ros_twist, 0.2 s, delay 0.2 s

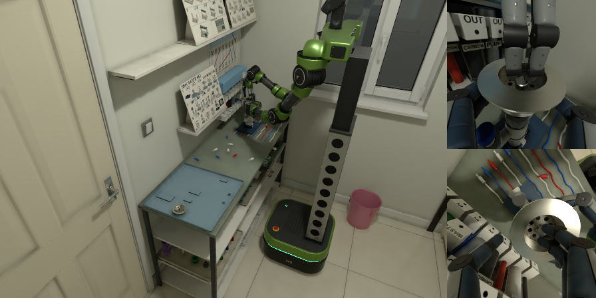R 618 -344 1033, -1 0 -100, -80 60 1, 59, tips 0 -39 146, 12 41 147, -12 34 148. L 584 -322 1000, 62 -74 -26, -76 -64 0, 69, tips 0 42 145, 12 -44 147, -12 -44 147. Base. Camera -168 1647 1980, 37 -74 -56, -89 -45 0

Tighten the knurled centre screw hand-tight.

right_twist: {linear: {x: -0.058, y: -0.052, z: -0.005}, angular: {x: -0.01, y: 0.00, z: -2.10}}
right_gripper: {position: 0.059}
right_thumb: {thumb_x: 0.000, thumb_y: 0.000, thumb_z: 0.000}
right_index: {index_x: 0.000, index_y: -0.010, index_z: -0.001}
right_middle: {middle_x: 0.000, middle_y: 0.009, middle_z: 0.000}
left_twist: {linear: {x: -0.001, y: 0.002, z: 0.002}, angular: {x: 0.00, y: 0.00, z: 0.00}}
left_gripper: {position: 0.054}
left_thumb: {thumb_x: 0.000, thumb_y: 0.000, thumb_z: 0.000}
left_index: {index_x: 0.000, index_y: 0.000, index_z: 0.000}
left_middle: {middle_x: 0.000, middle_y: 0.000, middle_z: 0.000}
cmd_vel: {linear: {x: 0.000, y: 0.000}, angular: {z: 0.00}}
